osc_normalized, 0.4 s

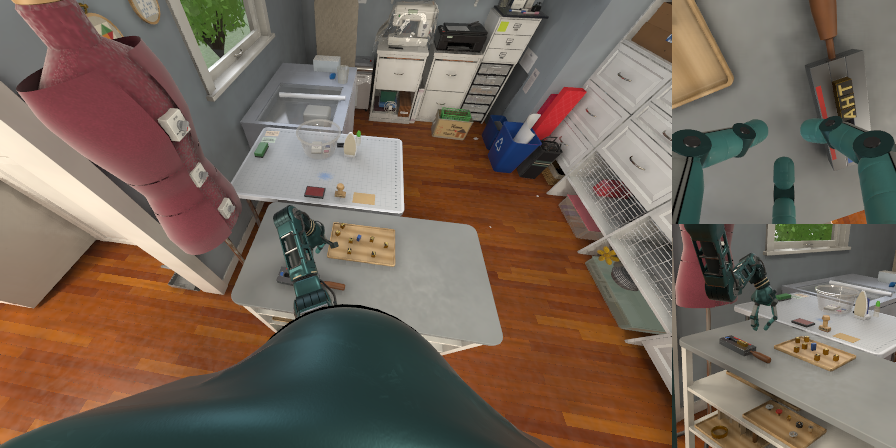R 483 156 831, -10 5 -99, -62 78 10, 32, tips 0 -24 152, 21 12 153, -20 12 152. Base. Camera 102 10 1584, 57 8 -82, 14 -99 0

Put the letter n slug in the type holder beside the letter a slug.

[0.460, -0.214, 0.103, -0.055, -0.062, -0.260, 0.56, 0.000, 0.000, 0.000, 0.000, 0.000, 0.000, 0.000, 0.000, 0.000, 0.000, 0.000, 0.000]
